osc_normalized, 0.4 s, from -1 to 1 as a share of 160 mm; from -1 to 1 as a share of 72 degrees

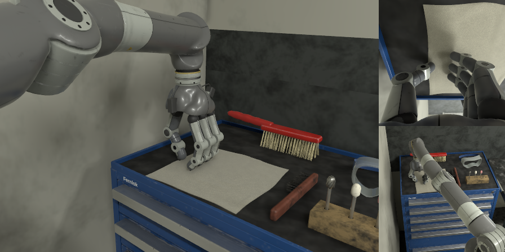R 332 -727 986, -5 -2 -100, -100 -2 5, 31, tips 0 -28 176, 30 27 178, 0 26 178, -30 26 178. Camera -162 -140 1321, 61 -72 -32, -76 -65 1

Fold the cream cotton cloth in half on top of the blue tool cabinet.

[-0.007, 0.004, -0.015, 0.007, 0.005, 0.000, 0.59, 0.000, 0.008, 0.002, 0.000, -0.012, -0.001, 0.000, -0.006, 0.000, 0.000, -0.006, 0.000]
